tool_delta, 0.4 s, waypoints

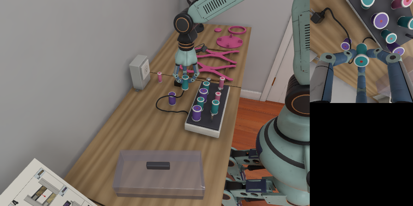R 84 532 698, -1 100 0, -3 0 -100, 24, tips 0 -20 146, 17 11 145, -17 10 145. Base. Camera 716, -6 69 72, 100 9 0

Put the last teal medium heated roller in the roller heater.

R648478499500501488485t500514493i482488490m518490490 B500500500
